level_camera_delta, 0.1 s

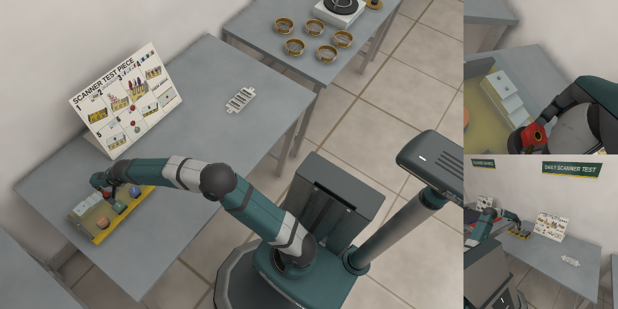R -400 1204 585, 0 100 0, -93 0 38, 15, tips 13 26 125, 15 68 126, 6 43 70. Base. Camera 1301, 4 85 53, 100 -5 0

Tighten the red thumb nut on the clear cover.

R500500500500500500504t501497500i500503500m500500500 B500500500
